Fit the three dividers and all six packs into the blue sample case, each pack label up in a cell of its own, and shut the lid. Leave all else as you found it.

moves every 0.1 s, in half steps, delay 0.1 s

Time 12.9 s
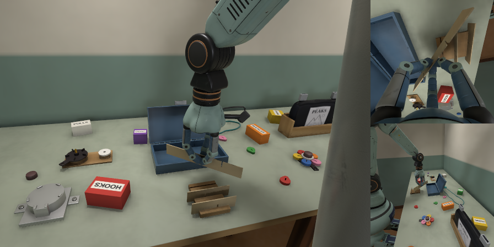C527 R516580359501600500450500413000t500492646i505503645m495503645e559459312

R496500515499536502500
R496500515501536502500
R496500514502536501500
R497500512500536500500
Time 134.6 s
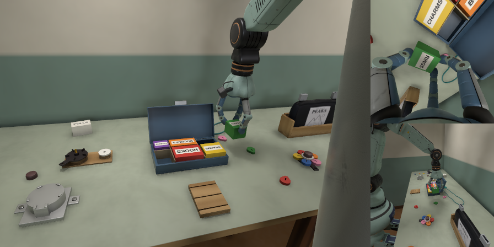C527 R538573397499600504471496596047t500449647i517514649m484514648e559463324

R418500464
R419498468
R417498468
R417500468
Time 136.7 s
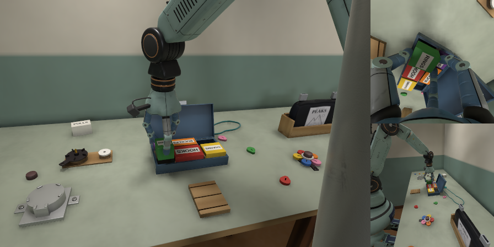C527 R490580378499600504474496596047t500449647i517514649m484514648e543468327

R500504500
R498504499
R498504499
R500504500
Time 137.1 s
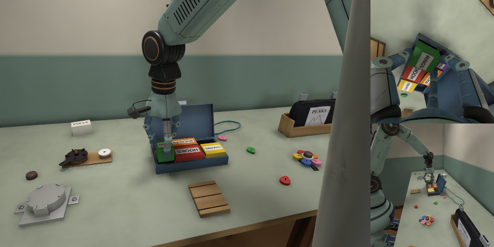C527 R490581378499600504474496597047t500449647i517514649m484514648e543469327

R500504500
R500504500
R500504500
R502504501
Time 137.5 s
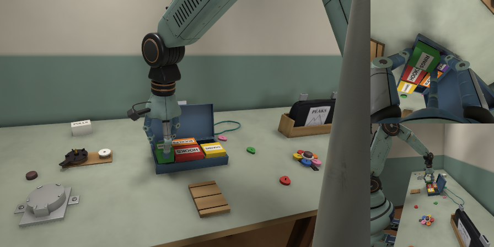C527 R490582378499600504474496597047t500449647i517514649m484514648e542469327

R500504500
R500504500
R500504500
R500504500
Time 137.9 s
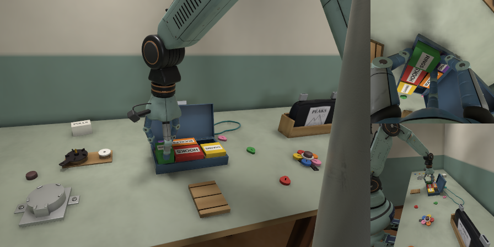C527 R490583378499600504474496597047t500449647i517514649m484514648e542469328

R500504500
hold
Rt500505500
R500500500t500508499i499496499
Rt500510499
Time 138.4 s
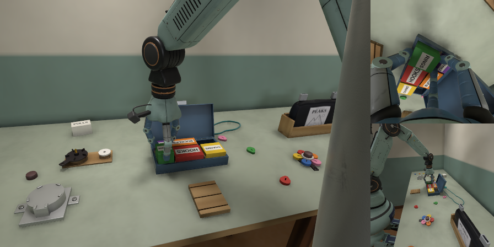C527 R490584378499600504474496597047t500449647i517514649m484514648e542470328

Rt500512499
Rt500513499
Rt500513498
hold
Rt500490499i504502500m497501499
hold
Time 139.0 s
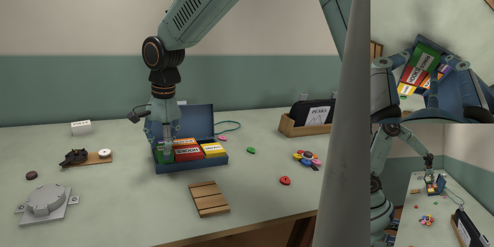C527 R490584378499600504474496597047t500451647i517515649m484515648e542470328

Rt500490499i504501499m496500499
Rt500490499i504501500m495502501
Rt500494500i502500500
Rt500497500i502499499m497500500
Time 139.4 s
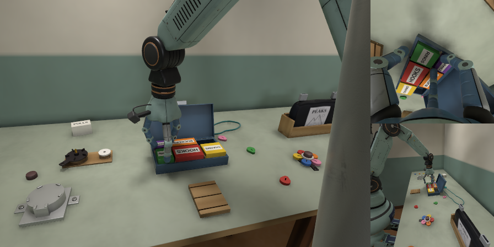C527 R490584378499600504474496597059t500439646i521516648m480515647e542470328

Rt500498501i502499499m497499499
Ri503499499m498498499
Rt500498501i502499499
Rt500497500
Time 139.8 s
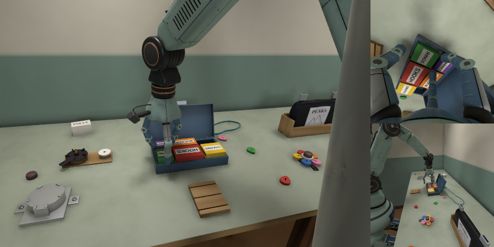C527 R490584378499600504474496597065t500434647i524515648m476515647e542470328

Rt500497500
Rt500496500m499500500
hold
R500496500
R500488500
R497476497500496500500
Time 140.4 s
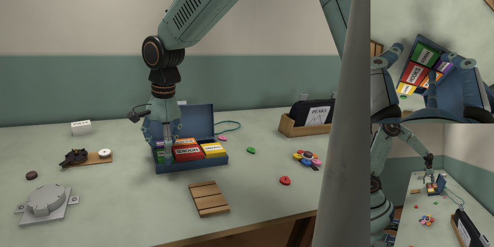C527 R490583378499600504474496597069t500429647i524514647m475514647e542469328

R491464494498488499500
R484460492496480499500
R476464489496474499500
R475472491496474499500
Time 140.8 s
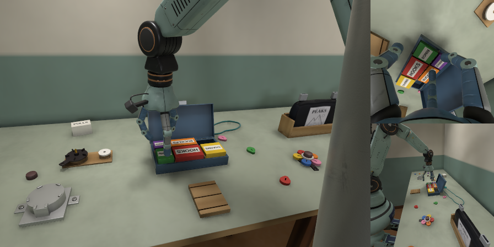C527 R488575377499600502464498593069t500429647i524514647m475515647e543468326

R481482493496480499500
R487488494498488499500
hold
hold
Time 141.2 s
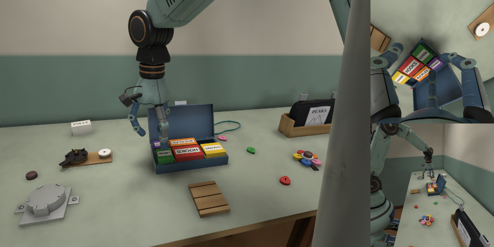C527 R484572375499600500452499588069t500429647i524514647m475514647e542468325

hold
B500501500
B501504500
B501508500
B502513500
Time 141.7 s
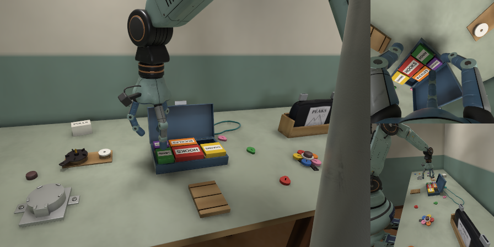C527 R482572375499600500452499588069t500429647i524514647m475514647e541468325

B502518500
B503523500
B504526500
B504529500
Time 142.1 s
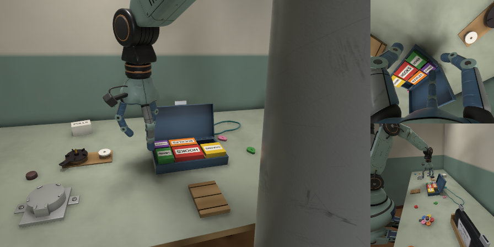C527 R475572373499600500452499588069t500429647i524514647m475514647e534468323

B504532500
R500500500 B505534499
B505535499
B505536500
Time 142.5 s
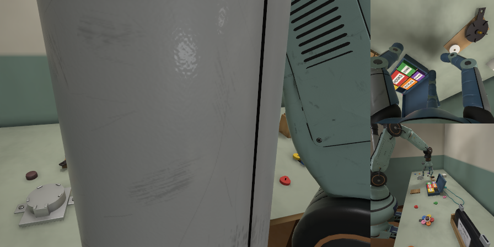C527 R461572371499600500452499588069t500429647i524514647m475515647e521468321

B505538500
B505538500
B505536500
B505534500
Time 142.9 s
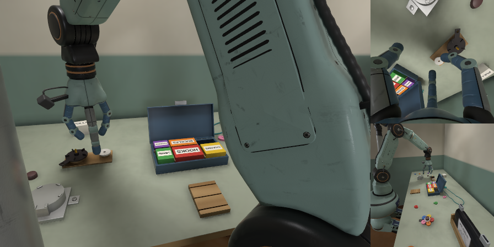C527 R442572367499600500452499588069t500429647i524514647m475515647e501468317

B505533500
B504531500
B504527499
B503524499
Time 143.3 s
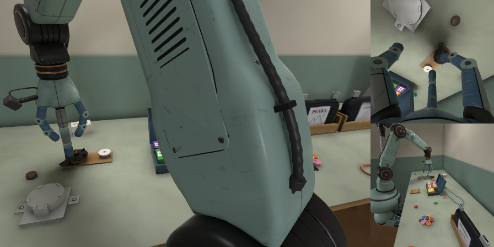C527 R430572365499600500452500588069t500429647i524514647m475514647e490468315

B503519500
B502515500
B501511500
B501507500
